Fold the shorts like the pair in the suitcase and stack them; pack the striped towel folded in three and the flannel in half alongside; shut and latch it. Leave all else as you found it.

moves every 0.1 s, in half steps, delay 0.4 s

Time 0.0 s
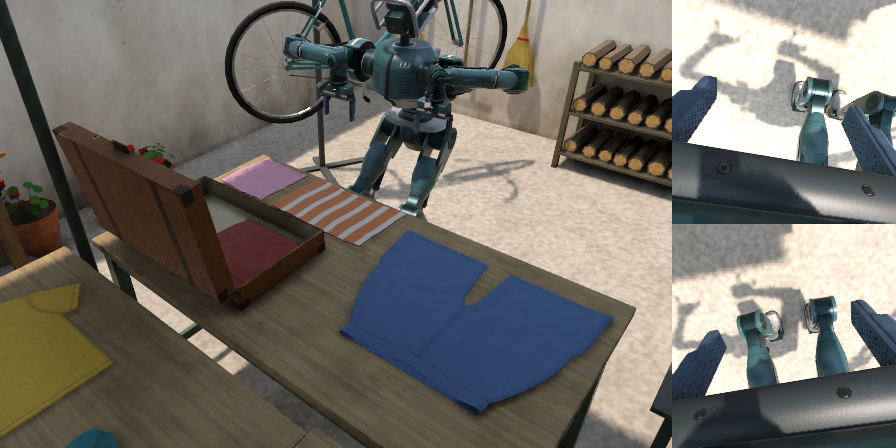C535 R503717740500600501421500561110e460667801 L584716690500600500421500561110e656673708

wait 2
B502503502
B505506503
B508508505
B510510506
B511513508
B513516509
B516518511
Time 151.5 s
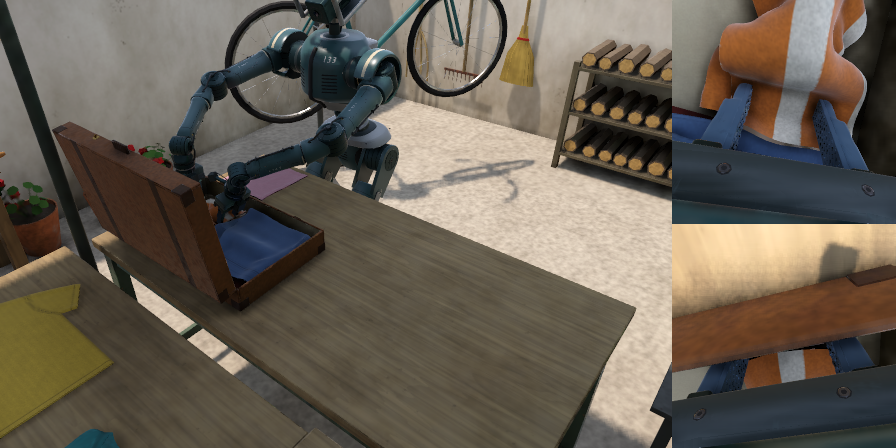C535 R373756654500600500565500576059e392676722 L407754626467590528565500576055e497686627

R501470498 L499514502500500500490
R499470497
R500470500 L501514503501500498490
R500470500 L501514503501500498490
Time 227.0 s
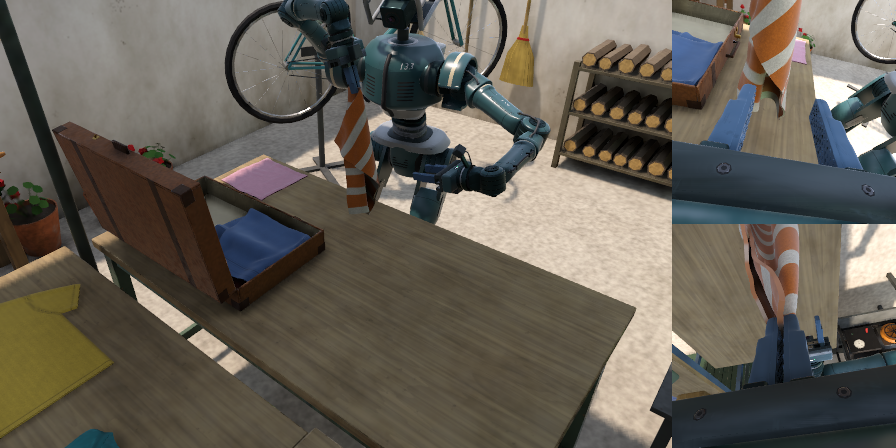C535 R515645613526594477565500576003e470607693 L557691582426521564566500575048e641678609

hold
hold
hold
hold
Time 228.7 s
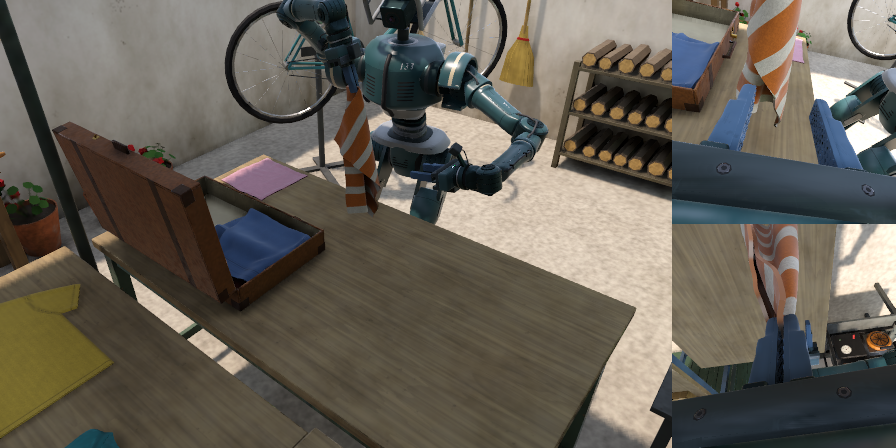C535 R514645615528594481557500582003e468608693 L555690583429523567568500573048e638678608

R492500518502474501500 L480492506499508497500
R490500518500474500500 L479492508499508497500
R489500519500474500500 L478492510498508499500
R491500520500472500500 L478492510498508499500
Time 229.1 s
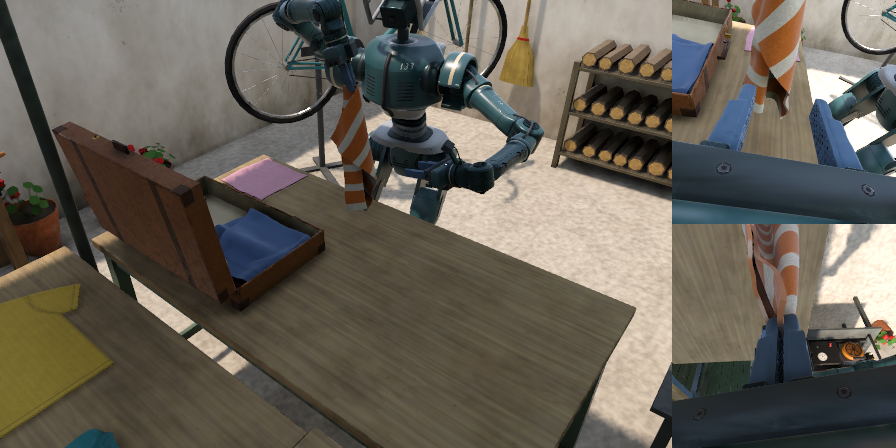C535 R513645619531594485543500590003e465610693 L551689584432524569571500570048e635678606

R491502520502470501500 L476490509498508499500
R490502522502470501500 L475490513497508497500
R489500521500470500500 L474490515497510497500
R490500524500468500500 L475488517498510499500
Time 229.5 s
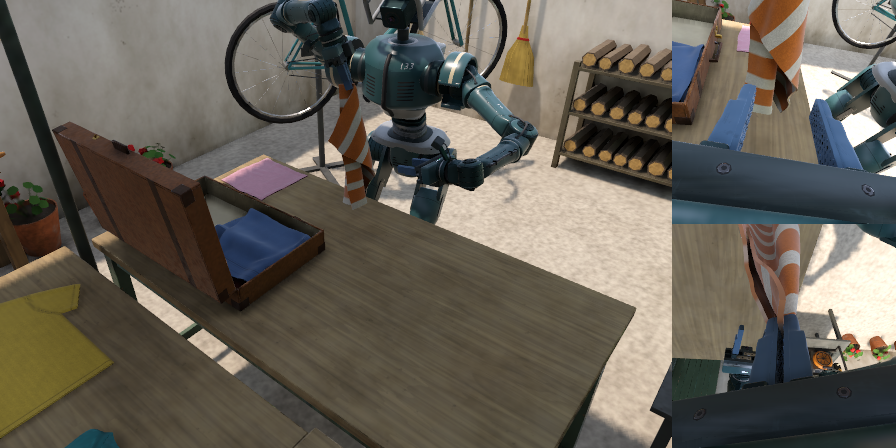C535 R511645623533594492525500597003e463611694 L547687586437526573576500565048e630677604

R489500526502466501500 L473488517498510499500
R489500526501464503500 L472488518496512498500
R489500526499464502500e494502504 L470488520496512498500
R489502526500464500500e494502504 L468488523496512498500
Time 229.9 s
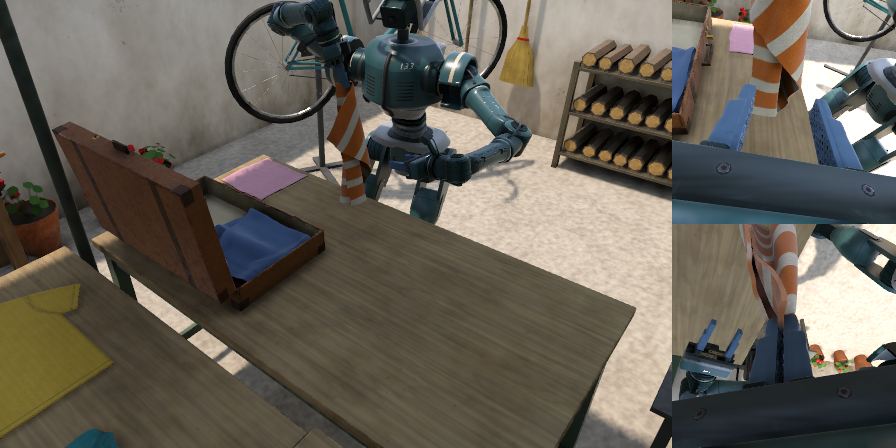C535 R508645627533594499503500600003e460613694 L542685589442528577580500560048e624677602

R489500526500464500500 L467486525496514498500
R486502527500464500500 L467484525496514498500e462486492
R486500527500464500500 L465486524496514498500e459486493
R488500527500464500500 L465486526496514498500e457486494
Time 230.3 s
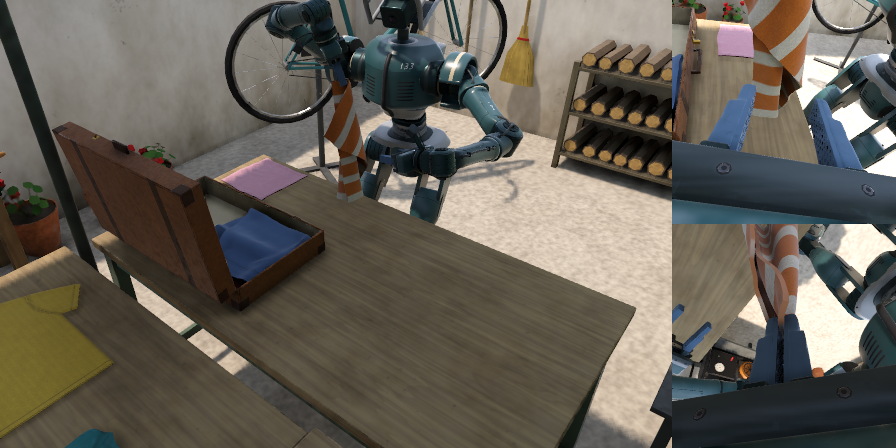C535 R506645633532595508478500597003e459615694 L536682593449530581585500553048e618676600

R488500527502462501500 L464486528497514497500
R489500526501462503500 L464486528496514498497
R487500525499464502500 L466488529496514498500
R489500526500464500500e495496511 L466488529496512498500
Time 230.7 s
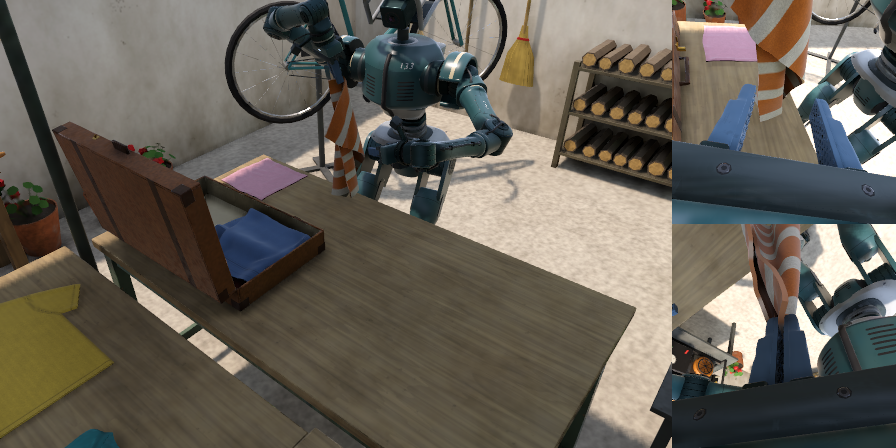C535 R503645638529594516453500588003e457616694 L528679598458533585590501544048e609673598

R488502527500464500500e502484516 L466488529496512498500
R489500526500466500500e503482519 L468488529496514498500
R487500525500466500500e503484519 L469488530496514498500
R488500523500466500500e503482519 L472490529496512500500
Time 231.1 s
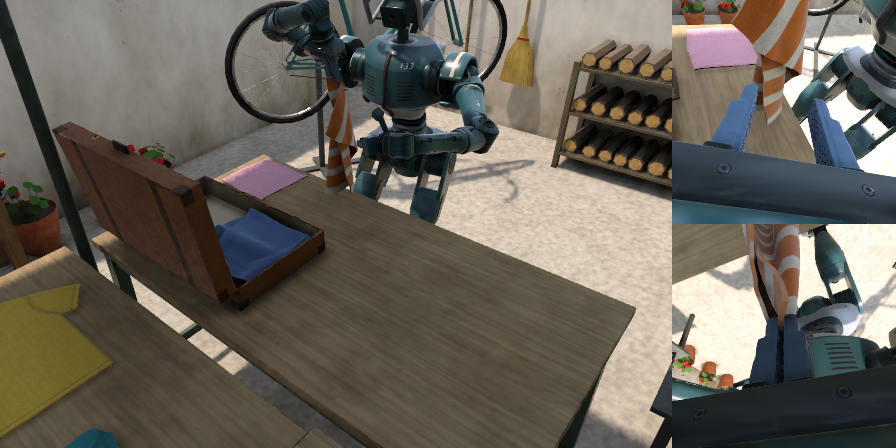C535 R501645644523595523430500572003e455618694 L521676604468536588594500534045e599671598

R490500522499468502500e503482519 L476492531497512501500
R490500522499470502500e505482519 L477492532498512499500
R490500522500470500500e505482519 L477492532498510499500
R489500521500472500500e505484519 L479492532496510500500
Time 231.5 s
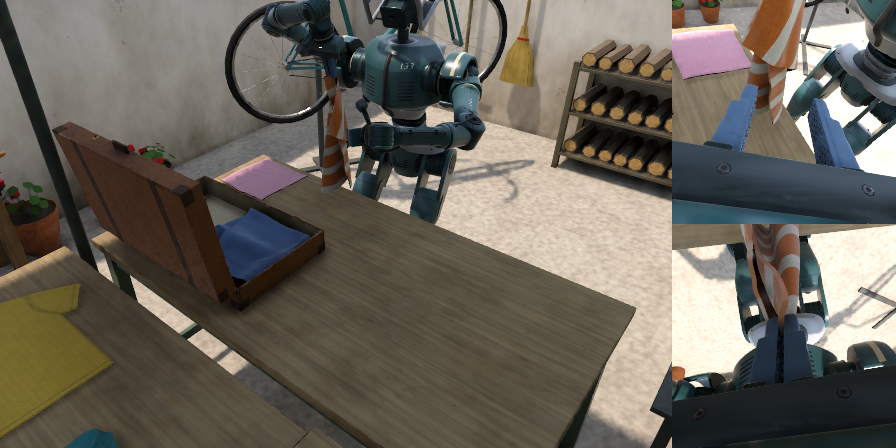C535 R498645650517595528414500551003e456615698 L514674610477539589597500525045e590669599

R491500520500474500500e502490516 L481492533496510500500
R492500518500474500500e502490516 L482494531498510499500
R491500516500474500500e504486517 L483494530498510499500
R493500516500476500500e501490513 L483494530498508499500
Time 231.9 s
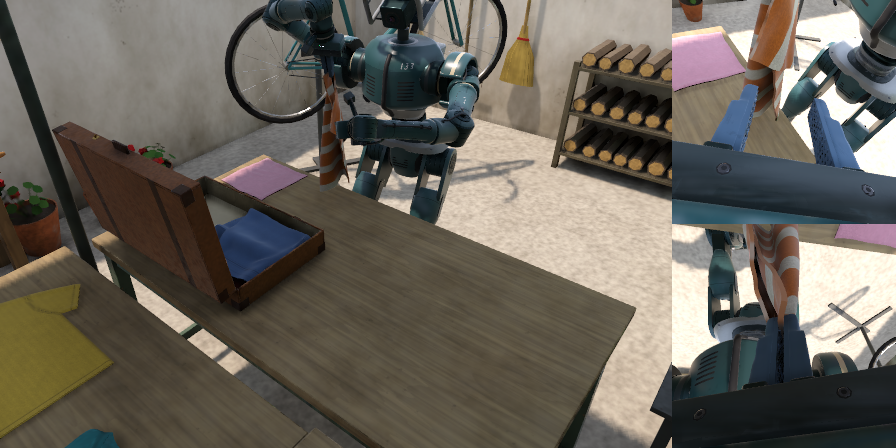C535 R496646654510595530405500530003e456611702 L509672617485541590599500516045e583667600

R493500516499478502500 L485494530497508501500
R493500516499478502500 L485494529497508501500
R493500516500478500500 L488494527498508499500
R494500515500478500500 L487496529498508499500
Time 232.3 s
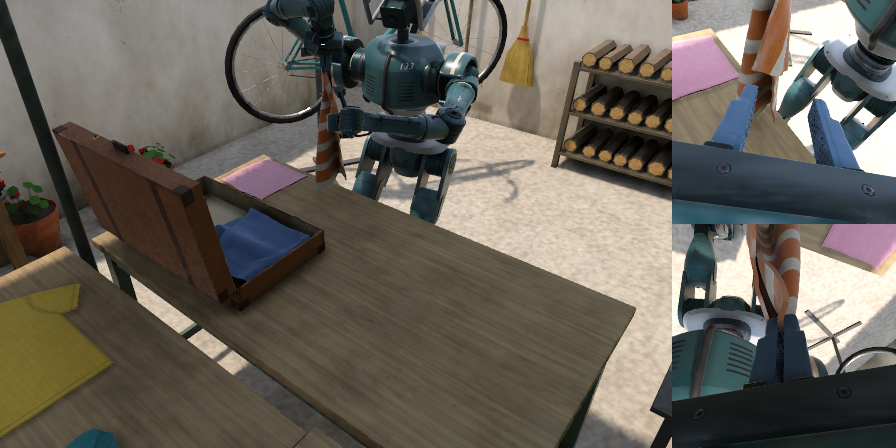C535 R494646658504595531401500511003e457608706 L505671624492543590600500508045e577665602

R494500515500480500500 L487496529498508499500
R494500513500482500500e498498510 L487496525498508499500
R496500509500488500500e500496509 L492498514
Re501496503 L498500505
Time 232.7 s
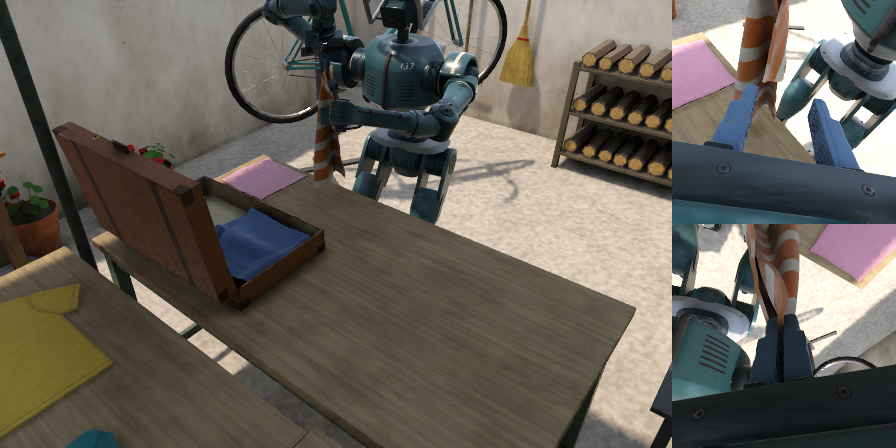C535 R492646662498595531400500495003e455608708 L502669630498544590600500502045e572664604

hold
hold
hold
hold
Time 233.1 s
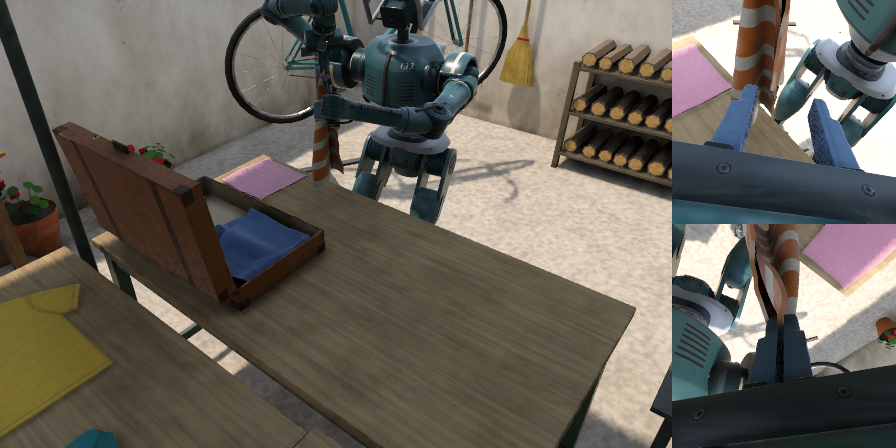C535 R491646665495595530402500483003e454609710 L499669636503545589600499497045e568663606

hold
hold
hold
hold
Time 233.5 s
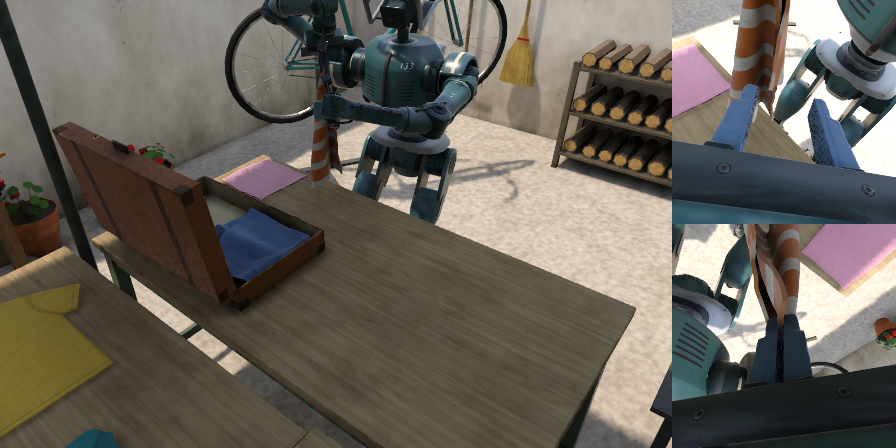C535 R491646665494595530402500482003e454608710 L499669636503545589600499497045e568663605

hold
hold
hold
hold
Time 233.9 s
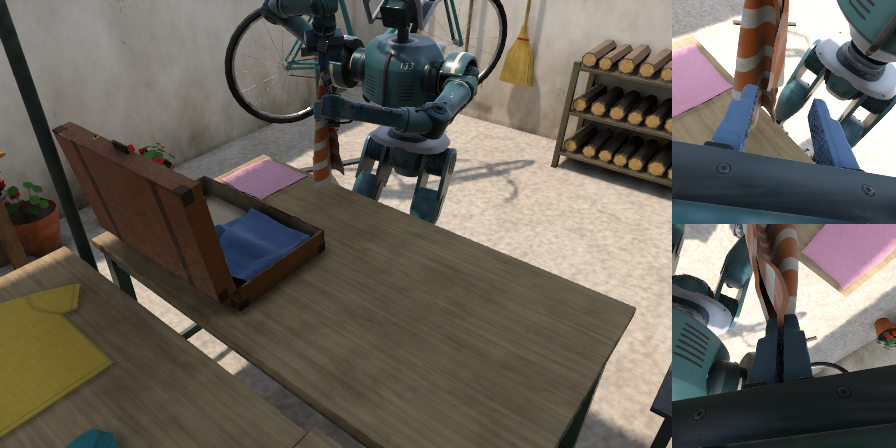C535 R491646665494595530402500482003e454608710 L499669636503545589600499497045e568663605

hold
hold
hold
hold
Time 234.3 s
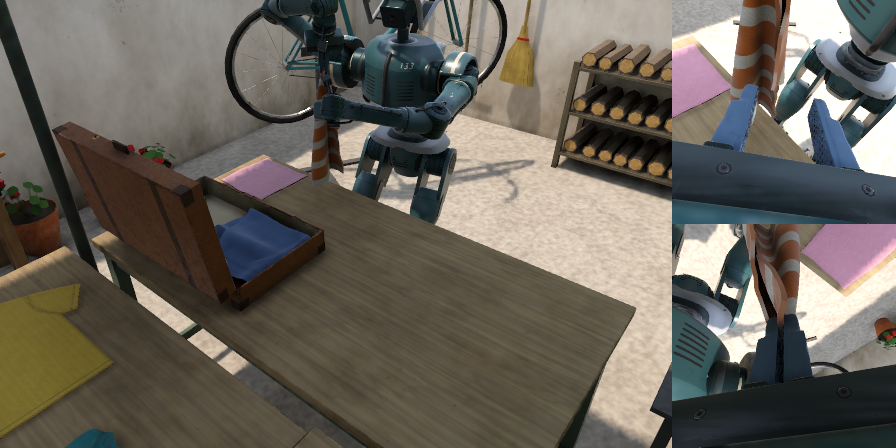C535 R491646665494595530402500482003e454608710 L499669636503545589600499497045e568663605

hold
hold
hold
hold
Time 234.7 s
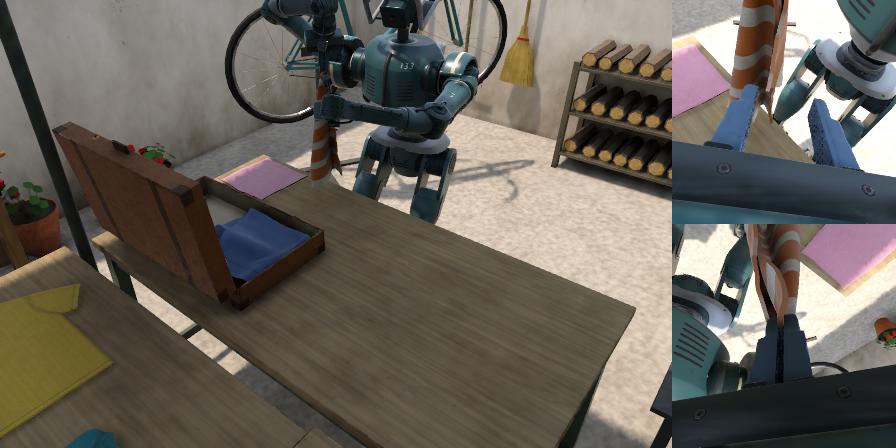C535 R491646665494595530402500482003e454608710 L499669636503545589600499497045e568663605

hold
hold
hold
hold
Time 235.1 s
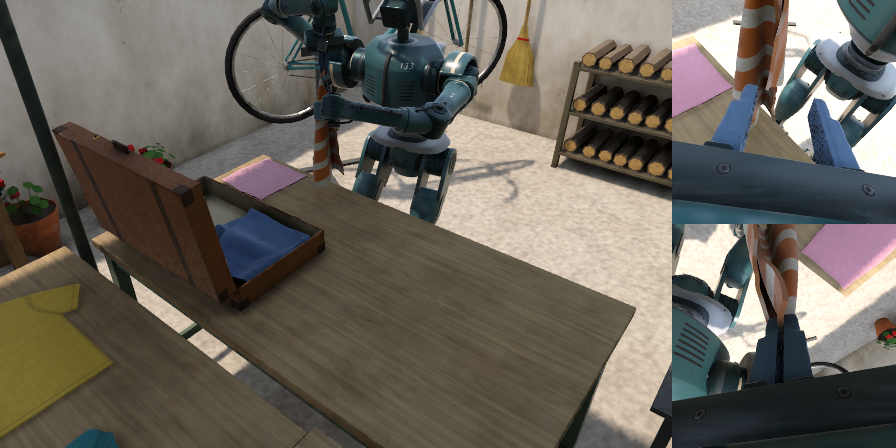C535 R491646665494595530402500482003e454608710 L499669636503545589600499497045e568663605

hold
hold
hold
hold
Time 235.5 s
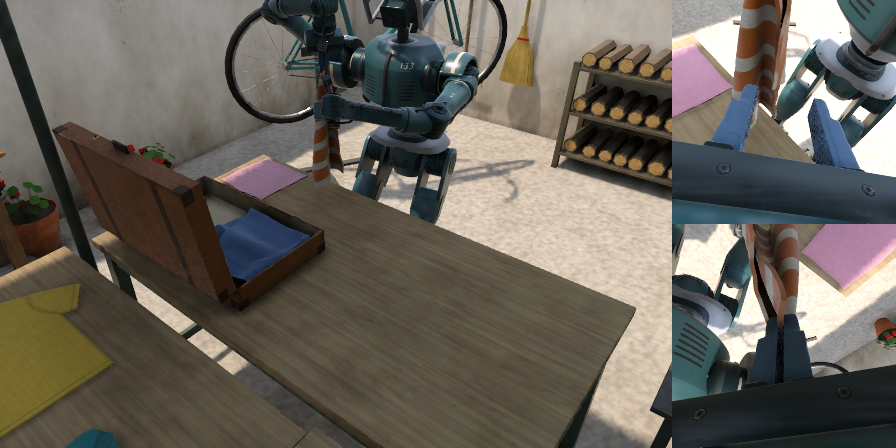C535 R491646665494595530402500482003e454608710 L499669636503545589600499497045e568663605

hold
hold
hold
hold
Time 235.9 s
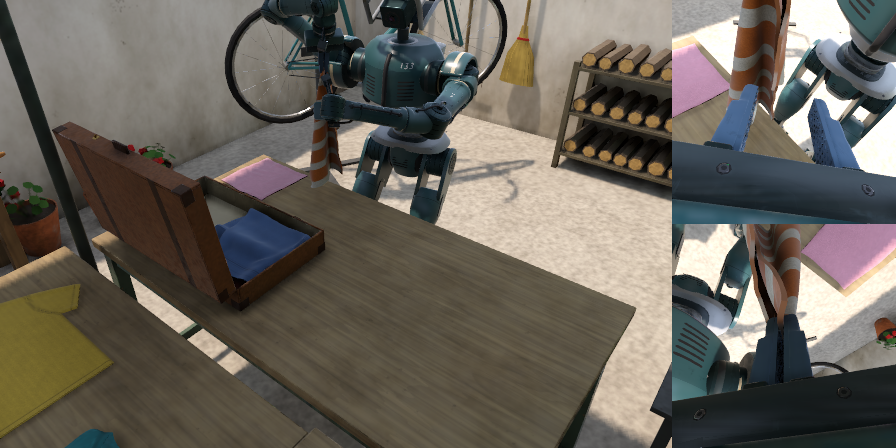C535 R491646665494595530402500482003e454608710 L499669636503545589600499497045e568663605

hold
hold
hold
hold
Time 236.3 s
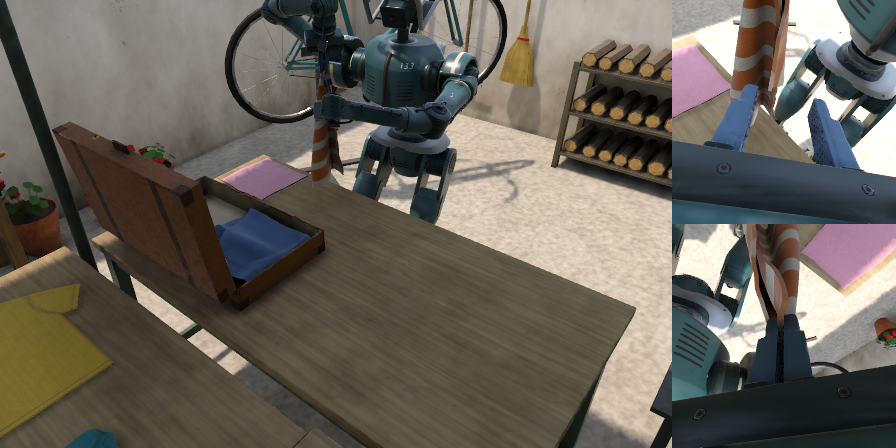C535 R491646665494595530402500482003e454608710 L499669636503545589600499497045e568663605

hold
hold
hold
hold
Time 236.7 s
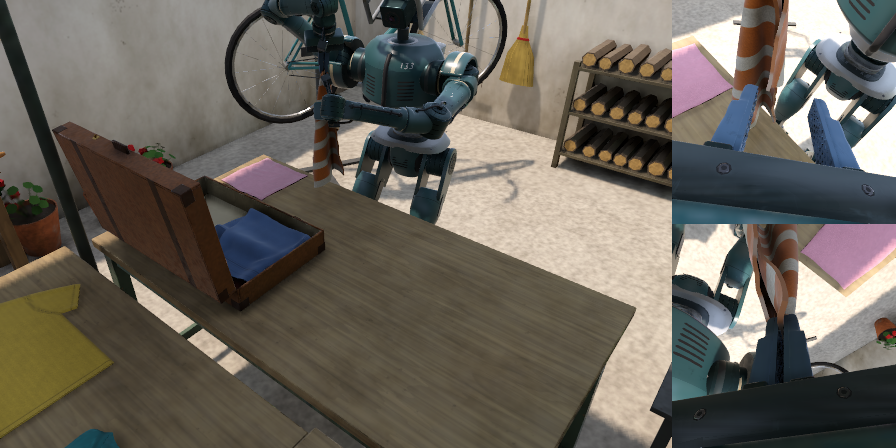C535 R491646665494595530402500482003e454608710 L499669636503545589600499497045e568663605

hold
hold
hold
hold
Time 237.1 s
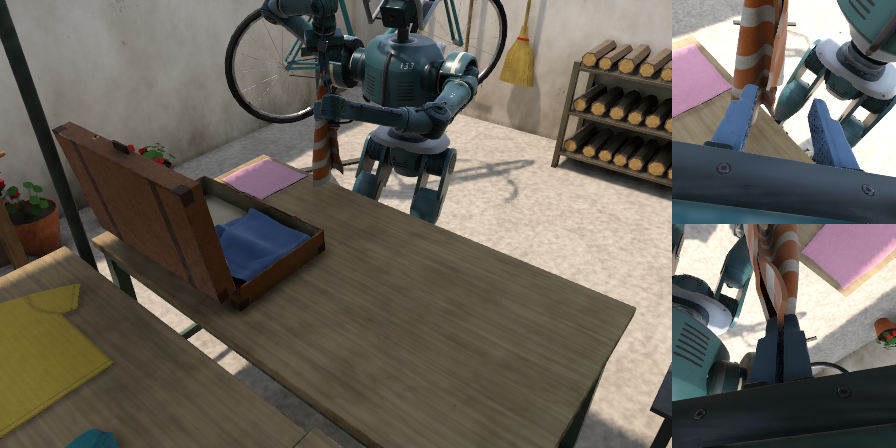C535 R491646665494595530402500482003e454608710 L499669636503545589600499497045e568663605

hold
hold
hold
hold
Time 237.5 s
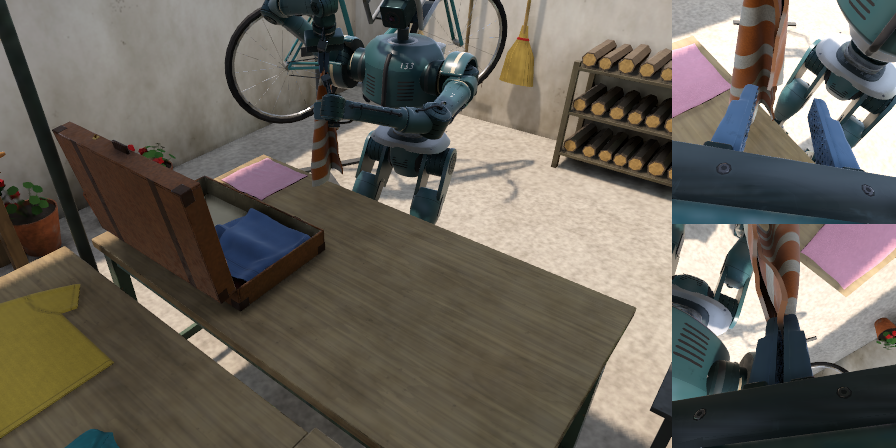C535 R491646665494595530402500482003e454608710 L499669636503545589600499497045e568663605

hold
hold
hold
hold
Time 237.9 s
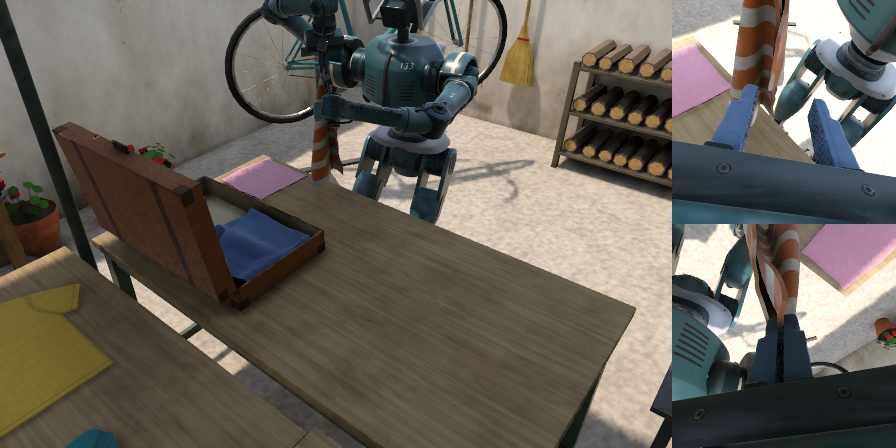C535 R491646665494595530402500482003e454608710 L499669636503545589600499497045e568663605

hold
hold
L498512514500500500497
L495524531499500502495e511510496
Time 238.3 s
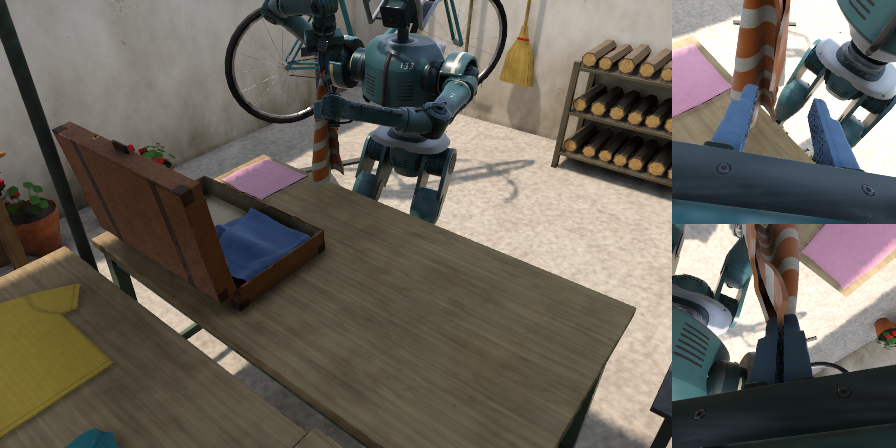C535 R491646665494595530402500482003e454608710 L499669636503545589600499497045e568663605

L497530538e509514495
L497528538
L497526538
L498526540500498500492
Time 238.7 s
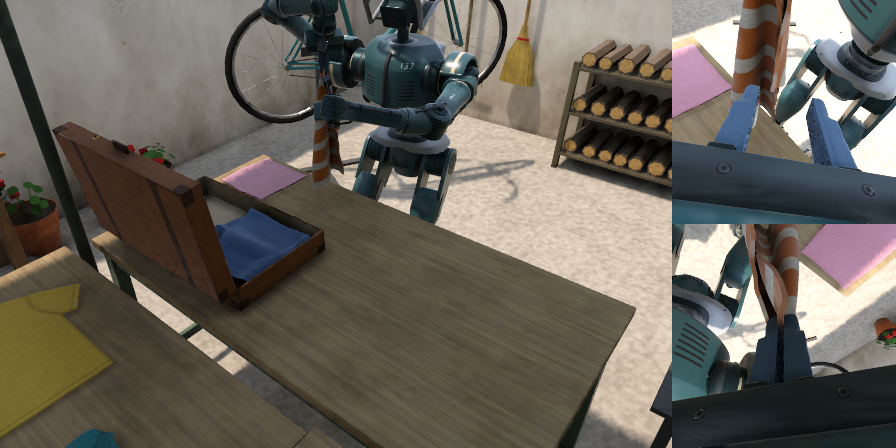C535 R491646665494595530402500482003e454608710 L499670638503545589600500497040e568664605

L499526543
L501524544500500500486
L500516530
L500508515
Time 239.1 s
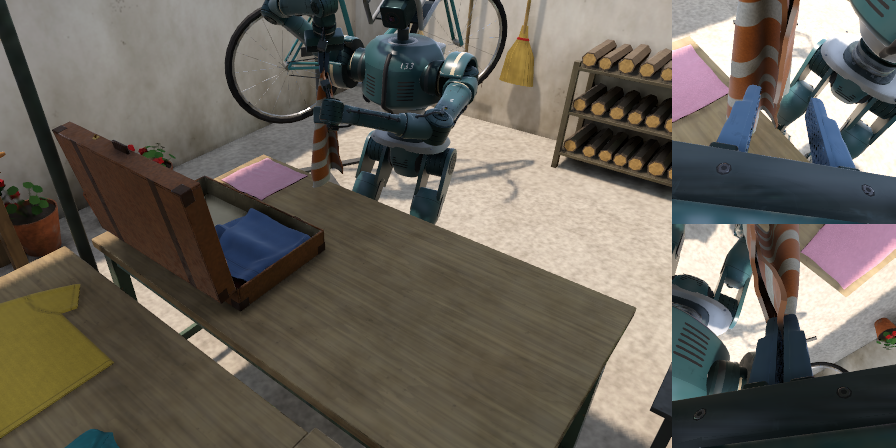C535 R491646665494595530402500482003e454608710 L498676646502546589600500497036e570668605

hold
hold
L500500500500500500482
hold
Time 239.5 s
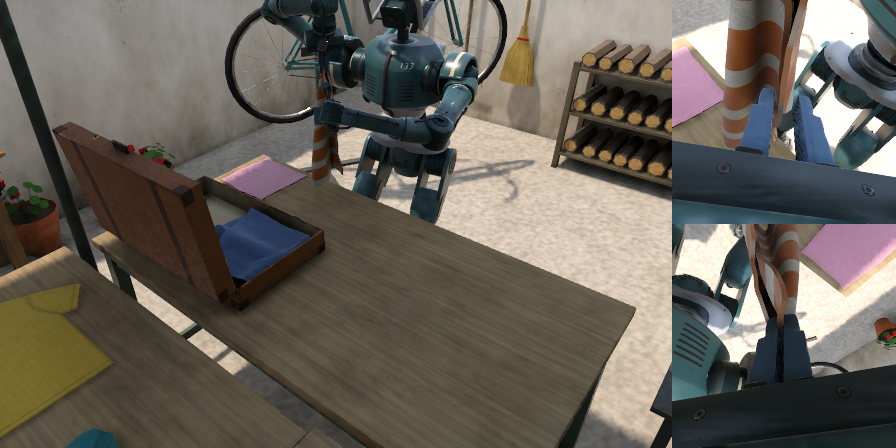C535 R491646665494595530402500482003e454608710 L498680654502546589600500498018e571672605

hold
hold
hold
hold
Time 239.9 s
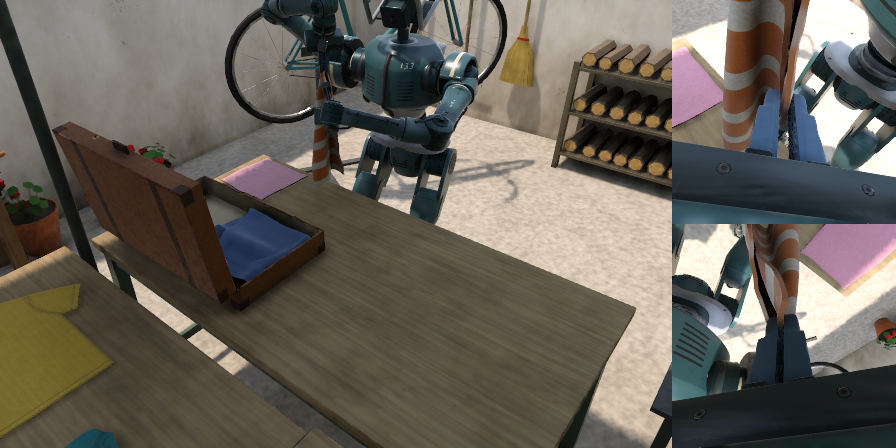C535 R491646665494595530402500482003e454608710 L498681654502546589600500498005e571672605

hold
hold
hold
hold
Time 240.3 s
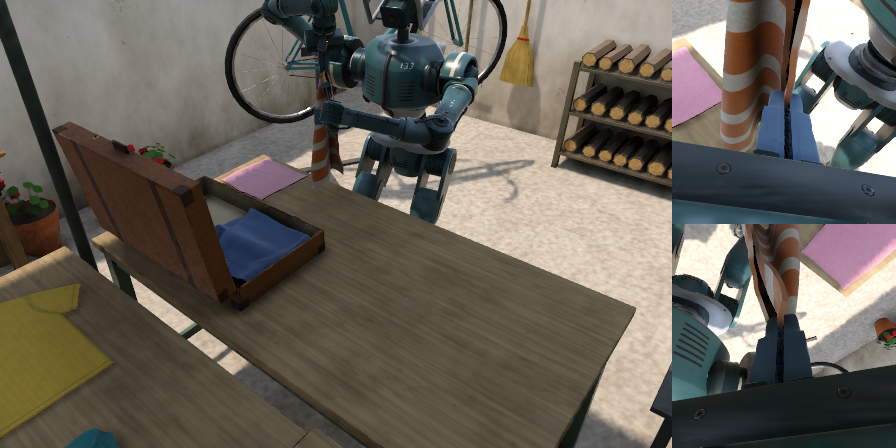C535 R491646665494595530402500482003e454608710 L498681654502546589600500498003e571672605

hold
hold
hold
hold
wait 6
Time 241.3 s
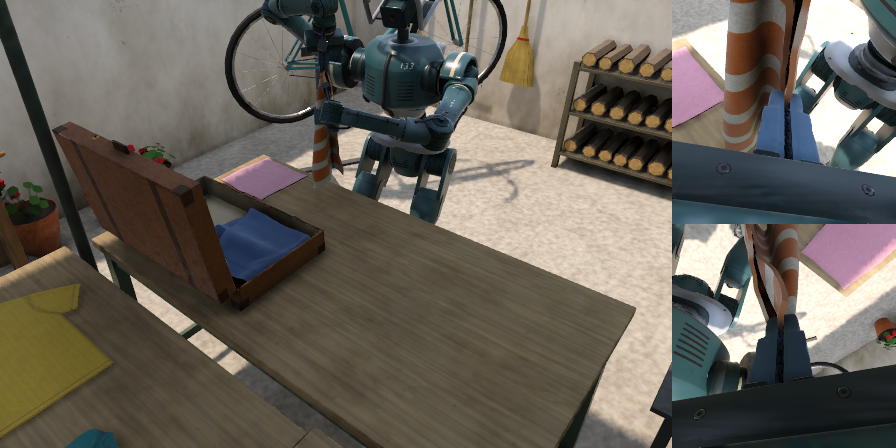C535 R491646665494595530402500482003e454608710 L498681654502546589600500498003e571672605

hold
hold
hold
hold
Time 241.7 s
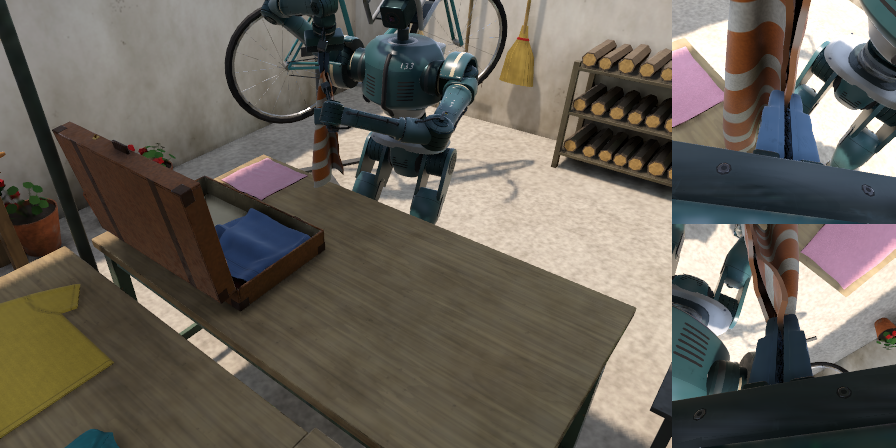C535 R491646665494595530402500482003e454608710 L498681654502546589600500498003e571672605

hold
hold
hold
hold
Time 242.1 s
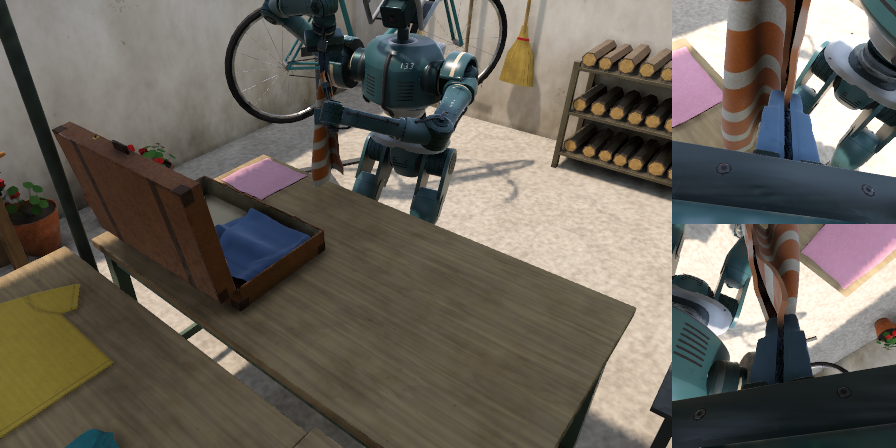C535 R491646665494595530402500482003e454608710 L498681654502546589600500498003e571672605

R497498497500506500500 L501496494500496500500
R496498494498514499500 L503494488498494499500
R497498492497520501500 L502494486496492500500
R497498492497520501500 L502494486496492500500
R497496492497520501500 L502492486496492498500
R495498491498522499500 L503492484496492498500
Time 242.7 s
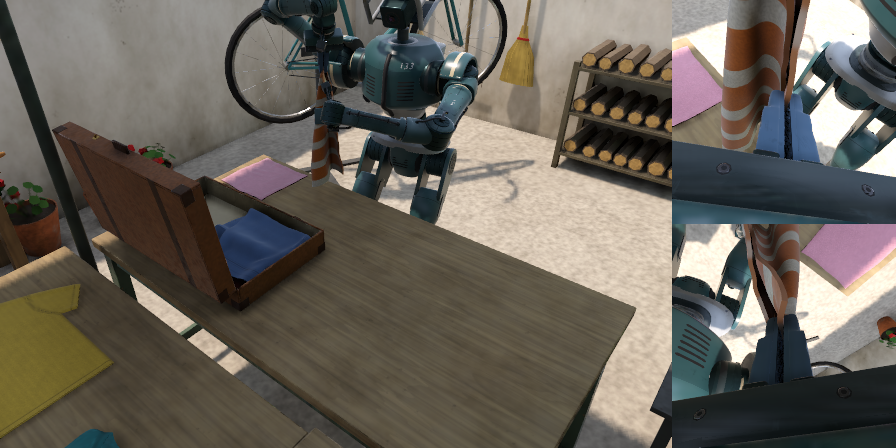C535 R491645664496595530401500486003e454608710 L498680653500546589600500499003e571672605

R495498491498522499500e503494508 L503492484496492498500
R496498489497522501500 L503492484496490500500
R498496490497524501500 L505490485496490500500e519484491
R498496490496526500500 L505490483496490500500
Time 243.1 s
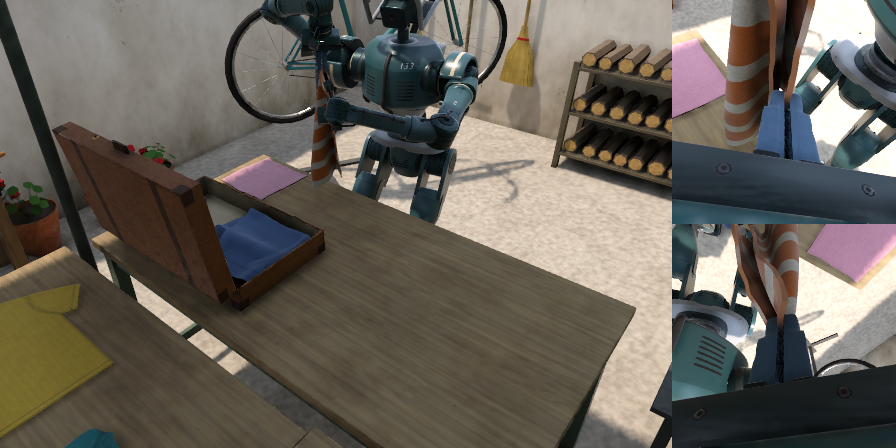C535 R490645662499596529400499501003e454608710 L499679650496549587600500505003e574671603

R496498489496526500500 L504490482496490498500
R494498489497526501500 L504488482496490498500
R494496489497528501500 L506486481494490499500
R495496487496530500500 L507486479494488499500
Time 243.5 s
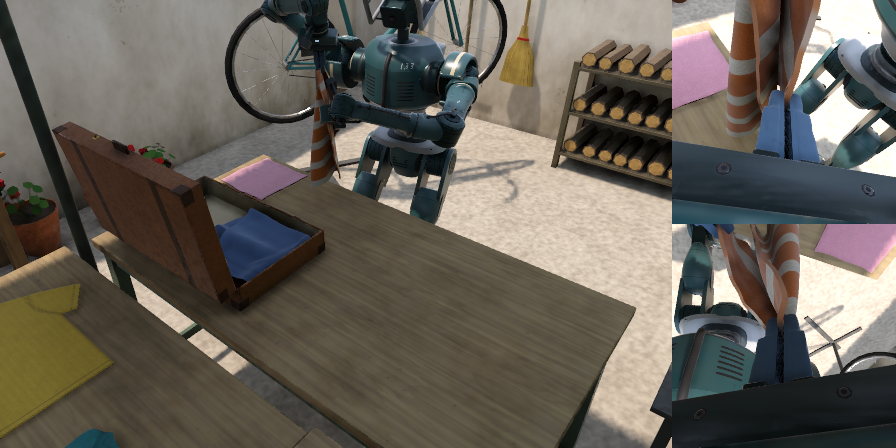C535 R489644660504596527402499518003e455607711 L500677646490551585599500512003e578668602

R495498487496530500500e503492508 L507486479494488499500
R495498487497530501500e505492509 L507484479495488498500
R495496487496532500500e503494508 L510484478493486497500
R495496487496532500500e502496510 L510484476491486496500
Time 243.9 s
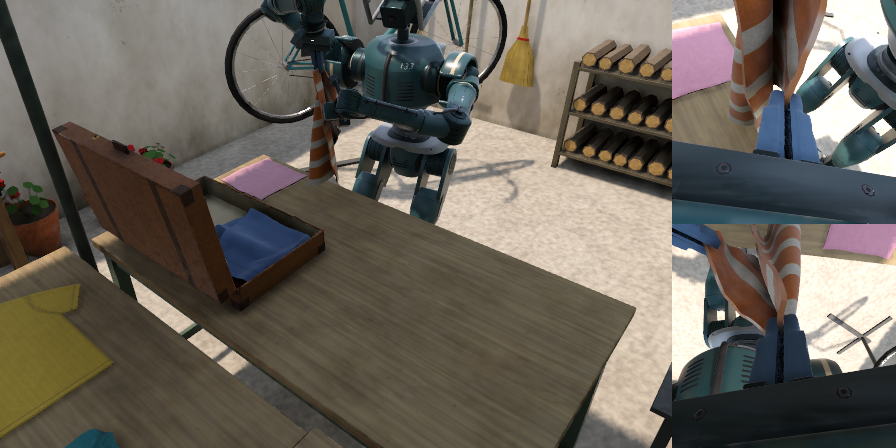C535 R488644658508597523407499537003e455607712 L501674642484555582598500519003e581666600

R494498484493534501500 L509482474489484495500
R494498484493534501500 L511480474485484494500
R494498484493534501500 L514478473485484494500
R495496482493536501500 L513476471485482494500
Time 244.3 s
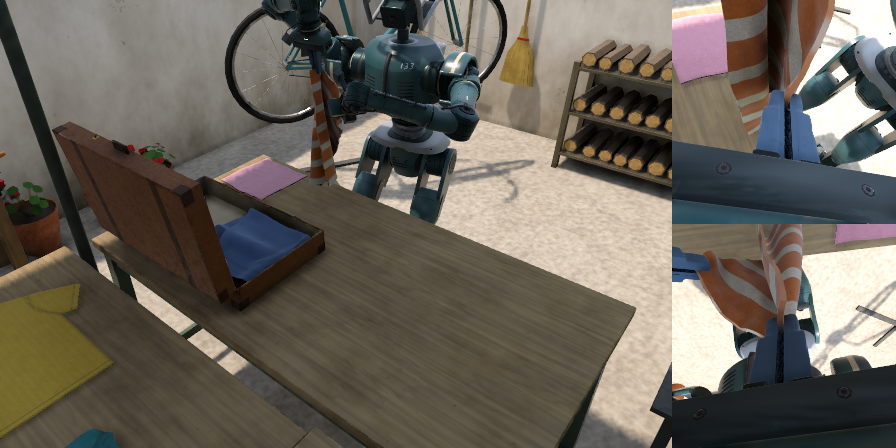C535 R487643655513598518418500558003e455606714 L503671638478559577596499528003e586662599

R495496482495536502500e508490508 L513476471486482492500
R495498482496534500500e509490510 L515476471484484491500
R495498482493534501500 L516476474484484491500
R493498482493536501500 L516474474485482494500e523462503
